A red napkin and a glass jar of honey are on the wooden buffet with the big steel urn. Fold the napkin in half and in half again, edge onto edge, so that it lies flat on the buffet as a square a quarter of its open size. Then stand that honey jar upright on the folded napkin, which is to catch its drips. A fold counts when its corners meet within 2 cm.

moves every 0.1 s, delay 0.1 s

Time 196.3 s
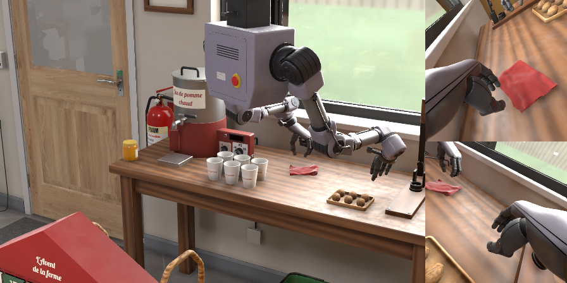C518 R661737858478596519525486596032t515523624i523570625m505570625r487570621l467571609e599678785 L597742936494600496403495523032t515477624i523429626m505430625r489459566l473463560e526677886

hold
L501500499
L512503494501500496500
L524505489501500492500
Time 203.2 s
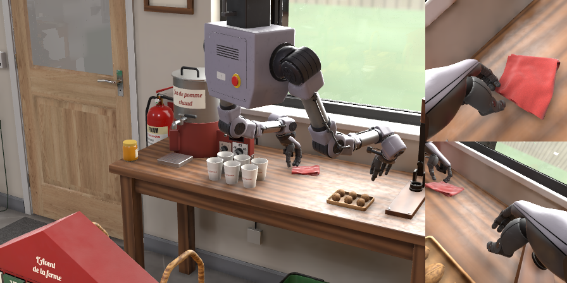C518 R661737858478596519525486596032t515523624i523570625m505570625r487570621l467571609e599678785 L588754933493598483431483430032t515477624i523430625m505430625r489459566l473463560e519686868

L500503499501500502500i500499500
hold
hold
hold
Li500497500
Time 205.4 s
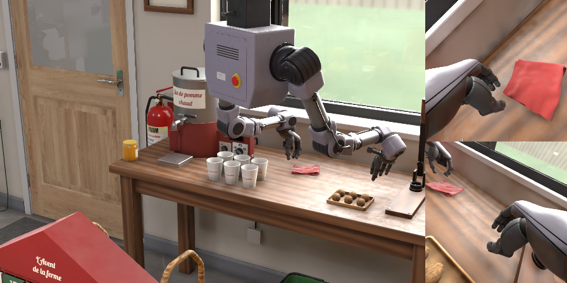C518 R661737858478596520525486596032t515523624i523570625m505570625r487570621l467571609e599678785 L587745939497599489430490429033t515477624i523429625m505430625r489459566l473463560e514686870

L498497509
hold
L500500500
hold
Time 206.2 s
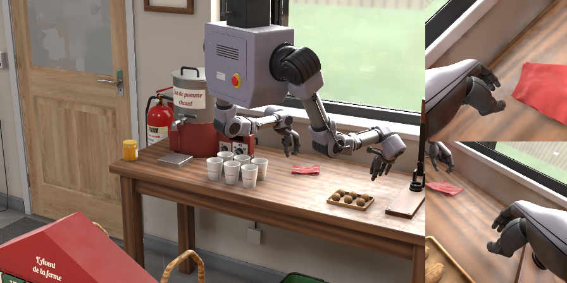C518 R661737858478596519525486596032t515523624i523570625m505570625r487570621l467571609e599678785 L589744940501600494426497432032t515477624i523430625m505430625r489459566l473463560e514686870

L521501477504514497500
L523501476504516497500
L523501475504516496500
L523500475504516496500
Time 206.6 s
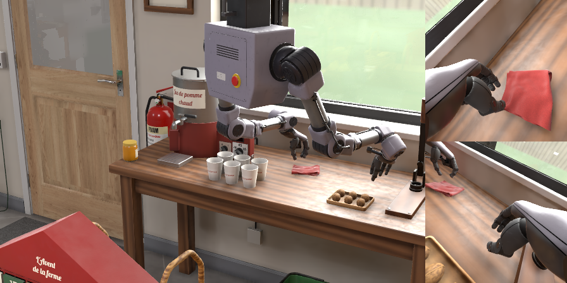C518 R661737858478596519525486596032t515523624i523570625m505570625r487570621l467571609e599678786 L599744929505600500412505452032t515477624i523430625m505430625r489459566l473463560e517687864

L523501475504516497500
L524501475504516497500
L524500476504516496500
L522501477504516496500
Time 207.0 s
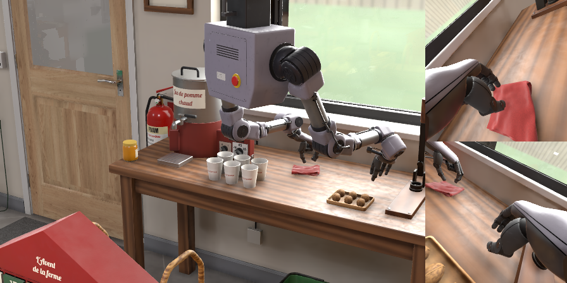C518 R661737858478596519525486596032t515523624i523570625m505570625r487570621l467571609e599678786 L608744920509599504405510471032t515477624i523430625m505430625r489459566l473463560e522687859

L519502479503514497500
L516506483502509498500
L514510486
L508513491
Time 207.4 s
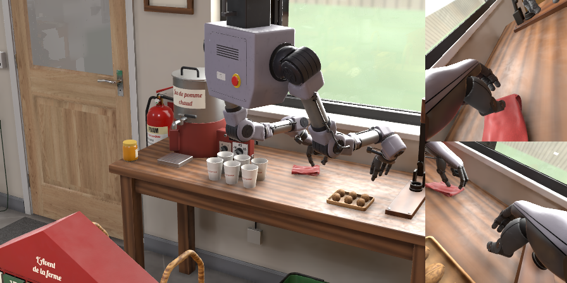C518 R661737858478596519525486596032t515523624i523570625m505570625r487570621l467571609e599678786 L615747912513599506402514485032t515477624i523430625m505430625r489459566l473463560e526687856

L504512496
L502509500
L503507500
L504506500
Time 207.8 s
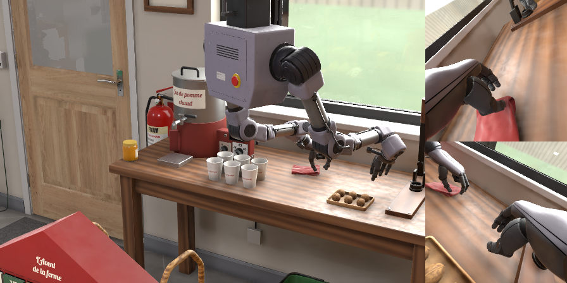C518 R661737858478596519525486596032t515523624i523570625m505570625r487570621l467571609e599678785 L616751912513599505402514485032t515477624i523430625m505430625r489459566l473463560e528686856

L503505499
L502505499
L502505499
L502505500
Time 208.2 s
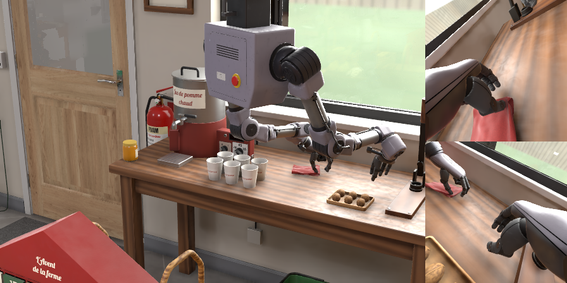C518 R661737858478596519525486596032t515523624i523570625m505570625r487570621l467571609e599678785 L618753912513599505402514485032t515477624i523430625m505430625r489459566l473463560e530686856

L501504500
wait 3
L500502500
hold
L500501500t500500501
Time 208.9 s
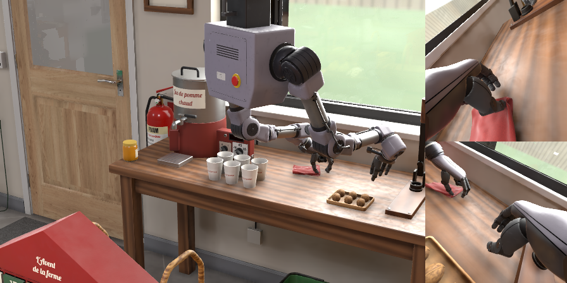C518 R661737858478596519525486596032t515523624i523570625m505570625r487570621l467571609e599678786 L618754912513599506402514485032t515477624i523430625m505430625r489459566l473463560e530686857

L499496499
L498489500
L495480501
L491475506500501500500
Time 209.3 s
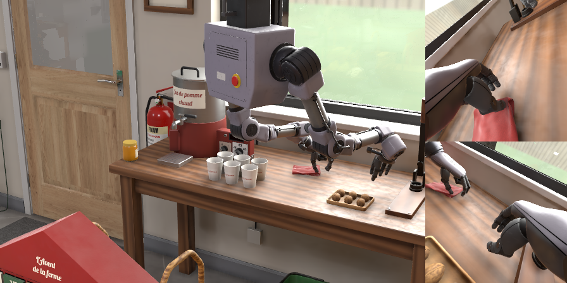C518 R661737858478596519525486596032t515523624i523570625m505570625r487570621l467571609e599678785 L617749912513599506402514485032t515477625i523430625m505430625r489459566l473463560e529686855

L483477517498502503500t500500499
L476483530496503506500
L472489539496504507500
L471492541495504507500
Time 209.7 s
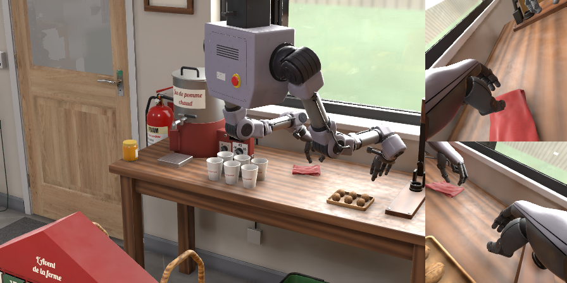C518 R661737858478596520525486596032t515523624i523570625m505570625r487570621l467571609e599678785 L608742922507600502401507489032t515477624i523430625m505430625r489459566l473463560e523686865

L472495537495504507500
L474495536496503507500
L479496530497503506500
L485497521497502505500
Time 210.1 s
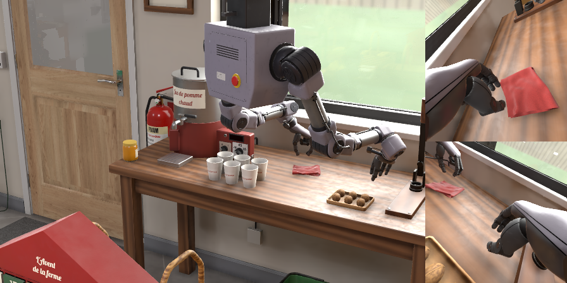C518 R661737858478596520525486596032t515523624i523570625m505570625r487570621l467571609e599678785 L597740937497600495400496494032t515477624i523430625m505430625r489459566l473463560e520682880

L492498511
hold
hold
hold
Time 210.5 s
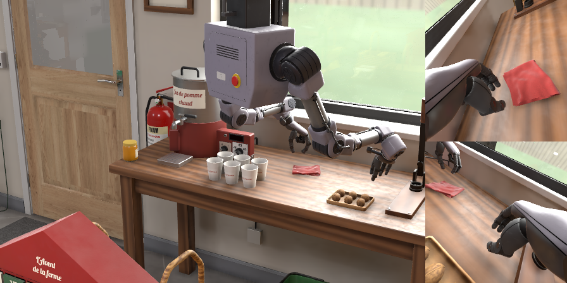C518 R661737858478596519525486596032t515523624i523570625m505570625r487570621l467571609e599678785 L595739939495600494400495494032t515477624i523430625m505430625r489459566l473463560e520680883

hold
hold
R495491491 L496492497500502500500t500503500i500497500m500497500
R489482481 L492482494501504499500
R482476470 L486472492501506499500t500506500i501494500m500494500
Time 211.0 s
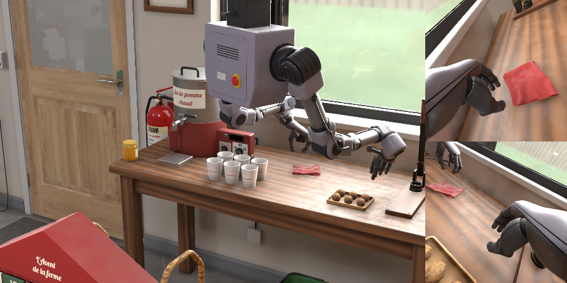C518 R658733853479596520525486596032t515523624i523570625m505570625r487571621l467571609e596681782 L593735938496600495400496498037t515479624i523427625m505427625r489459566l473463560e517681883

R478475463500500500500 L482468490500508499500t500502500i500498500m500498500
R476479458499500498500 L479466489500509499500t500504500i500496500m500496500
R473485455498501497500 L475468487501509499500t500502500i500499500m500499500
R471491453497501497500 L469473484501510499500t500505500i500495500m500495500
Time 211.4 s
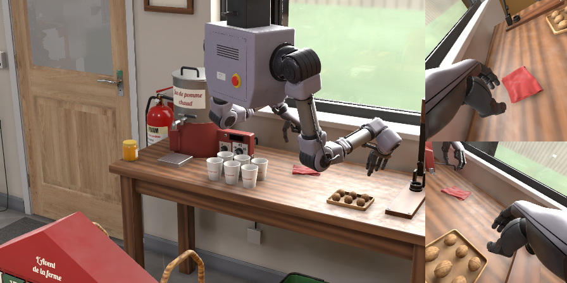C518 R649725838482597519525486596032t515523624i523570625m505570625r487571621l467571609e583687769 L586722934497600497400497508044t515483624i523424625m505423625r489459566l473463560e505681885

R472493453497501496500 L466478481500511499500t500502500i500499500m500499500
R472494453498501496500 L464482480500512499500t500504500i500496500m500496500
R472494453498501496500 L464486479500512499500t500501500i500499500m500499500
R473494454497501497500 L465488480500511498500t500504500i500495500m500495500
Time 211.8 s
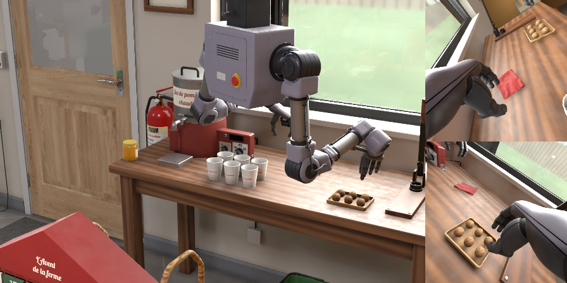C518 R637722816489598515527488596032t515523624i523570625m505570625r487571621l467571609e569690751 L570714925498600500403499526051t515486624i523420625m505420625r489459566l473463560e484676889

R475494458497501497500 L469489482500509498500t500501500i500499500m500499500
R480496467498500498500 L475492486500507499500t500504500i500496500m500496500
R485497476499500498500 L482494490499506500500t500507500i501494500m500494500
R493498488 L492497495t500510500i501491500m500491500
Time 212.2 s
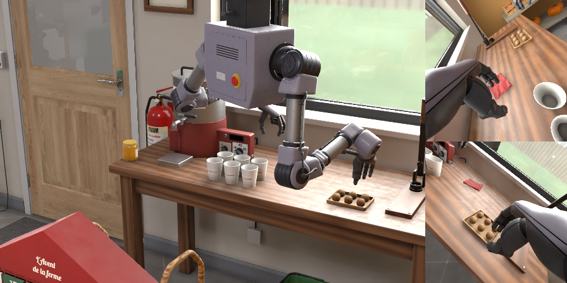C518 R629720804492599513527489596032t515523624i523570625m505570625r487571621l467571609e560687734 L561711919500600500406500535060t515490624i524416625m505416625r489459566l473463560e466664895

L498498499t500511500i501489500m500489500
R501500500 L500500500t500511500i501489500m500489500
Lt500509500i501492500m500491500
Lm500495500
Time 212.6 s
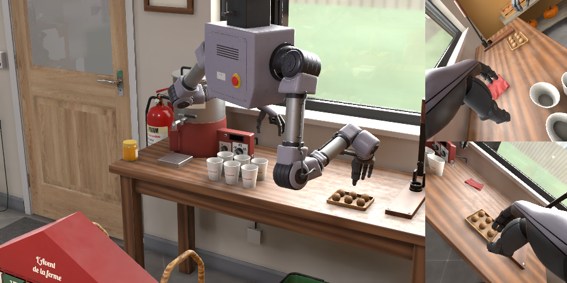C518 R629720803493599513527489596032t515523624i523570625m505570625r487571621l467571609e560686732 L560711919500600499407500535087t515504624i525402625m505402625r489459566l473463560e465663896

hold
B498501504
B494504514
B488508528
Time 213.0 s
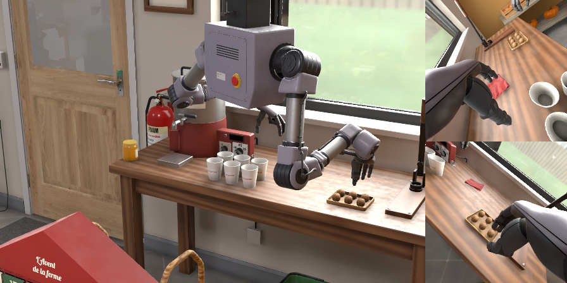C518 R628720805493599513526489596032t515523624i523570625m505570625r487571621l467571609e560686732 L558710920500600499406500534090t515506624i525401625m505401625r489459566l473463560e463663895

B481512543
B476515556
B471518566
B468519572
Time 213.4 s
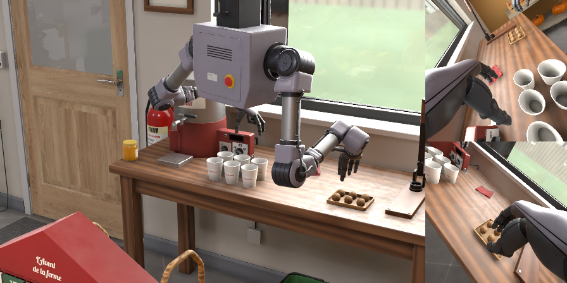C518 R614720819491599511511490599032t515523624i523570625m505570625r487571621l467571609e558686737 L527710922500600499402500519090t515506624i525401625m505401625r489459566l473463560e438663883

L499500500501500500500 B467520575
B466520577
B468519573
B471518566
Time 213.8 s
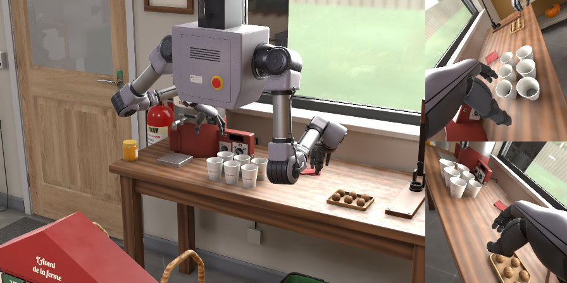C518 R591720835488599509489490599032t515523624i523570625m505570625r487571621l467571609e554686744 L484710917500600500400500498090t515506624i525401625m505401625r489459566l473463560e405662860

B476515555
B481512544
B487508530
B494504514
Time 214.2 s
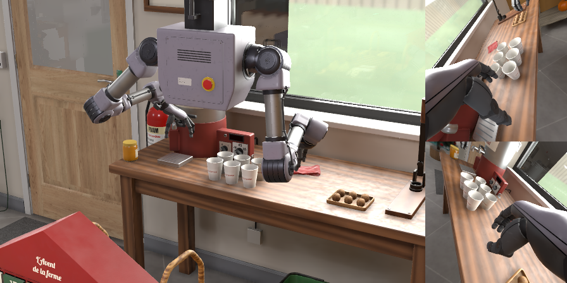C518 R575720842487599507476490597032t515523624i523570625m505570625r487571621l467571609e551686747 L458711909500600500401500485090t515506624i525401625m505401625r489459566l473463560e387662842

B499505504
B502514500
B503527500
B504540500
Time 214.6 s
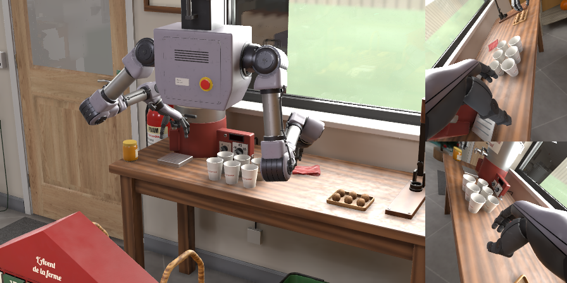C518 R571720845487599507476490596032t515523624i523570625m505570625r487571621l467571609e546686749 L454711912500600500401500484090t515506624i525401625m505401625r489459566l473463560e383663844

B504551500
B505559501
L499500500 B505565501
B506566501
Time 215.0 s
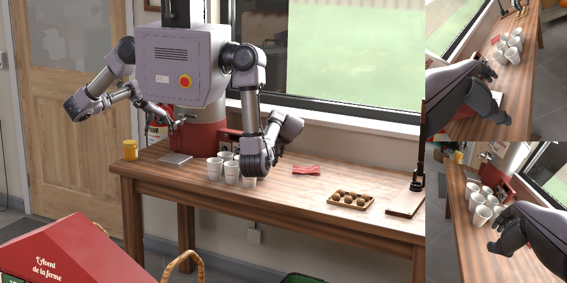C518 R550720858487599508476489596032t515523624i523570625m505570625r487571621l467571609e527686761 L433710924500600500401500484090t515506624i525401625m505401625r489459566l473463560e363663856

B506568500
B506567501
B505563501
B504555501
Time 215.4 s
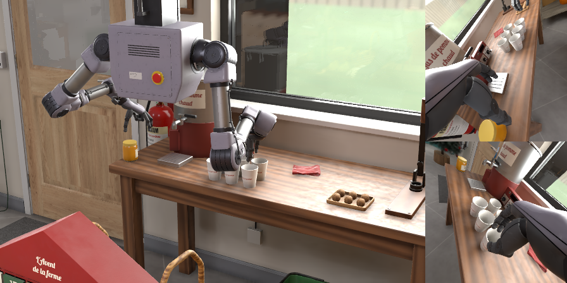C518 R526720872487599508475489596032t515523624i523570625m505570625r487571621l467571609e503686776 L409710938500600500401500484090t515506624i525401625m505401625r489459566l473463560e339663870

B504545500
B503535500
B502523500
hold
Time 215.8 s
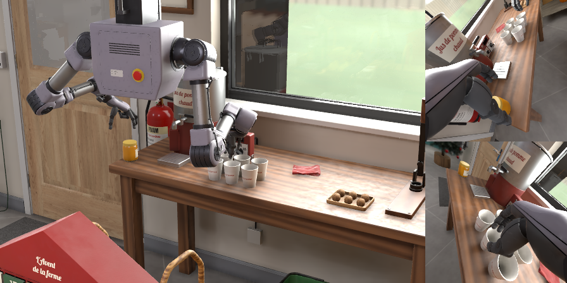C518 R512720880487599508475489596032t515523624i523570625m505570625r487571621l467571609e489686784 L395710946500600500401500484090t515506624i525401625m505401625r489459566l473463560e325662877

hold
hold
hold
hold
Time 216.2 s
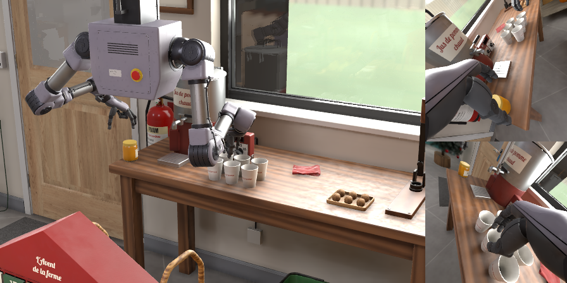C518 R513720880487599507475489596032t515523624i523570625m505570625r487571621l467571609e489686783 L395711945500600500401500484090t515506624i525401625m505401625r489459566l473463560e325663877

hold
hold
L502506508
L505512517
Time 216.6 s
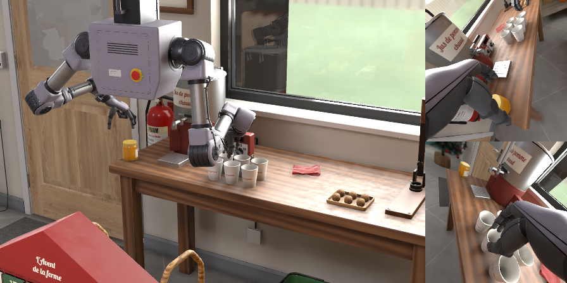C518 R513720880487599507475489596032t515523624i523570625m505570625r487571621l467571609e489686784 L395711947500600500401500484090t515506624i525401625m505401625r489459566l473463560e327664878

L510518524
L511522529500501500500
L511523530
L510521529
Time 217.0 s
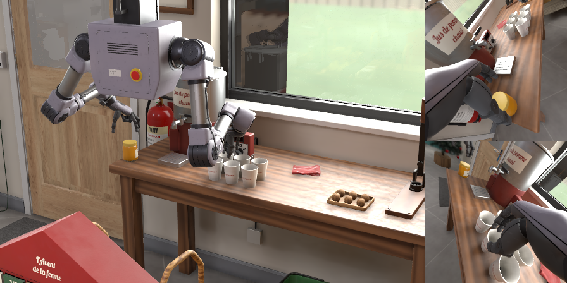C518 R513720880487599507475490596032t515523624i523570625m505570625r487571621l467571609e489686784 L400720958501600499401500485090t515506624i525401625m505401625r489459566l473463560e344675883

L508517523
L506513517
L504507508
hold
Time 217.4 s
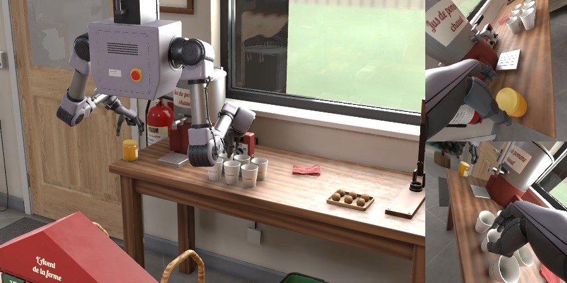C518 R513720880487599508475489596032t515523624i523570625m505570625r487571621l467571609e489686784 L402725965500600499401500485090t515506624i525401625m505401625r489459566l473463560e354678888

L500500500
hold
L499502501t500499500
L499511501500501500500
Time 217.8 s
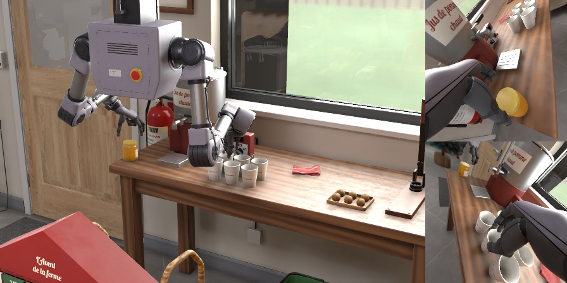C518 R513720880487599507475489596032t515523624i523570625m505570625r487571621l467571609e489686784 L402726965500600500401500485090t515506624i525401625m505401625r489459566l473463560e354678887

L499520500i500501500m500501500
L499526500
L499528501501500500500t500498500i500502500
L499525501i500501500
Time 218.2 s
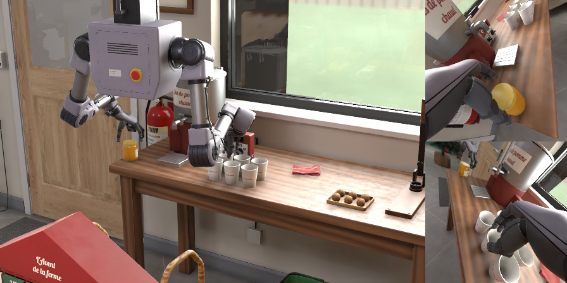C518 R513720880487599507475490596032t515523624i523570625m505570625r487571621l467571609e489686784 L402736965500600500401500486088t515505624i525402625m505401625r489459566l473463560e358679887

L499519501t500492501i500504501m500503500l500500499
L500512500t500498500i500502500m500501500l500499500
Lt500498500i500501500
Lt500502500m500502500
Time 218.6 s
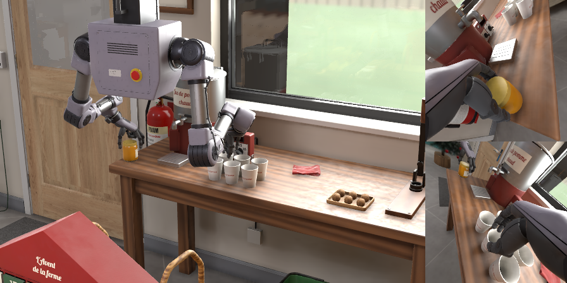C518 R513720880487599507475489596032t515523624i523570625m505570625r487571621l467571609e489686784 L402741965500600500401500486082t515500624i525405626m505403625r489459566l473462560e360680887

Lt500499500i500501500m500502500
Lt500495500i500505500m500505500
Lt500492500i499508500m500507500
Lt500490500i499510500m500510500
Lt500489500i499510500m500511500
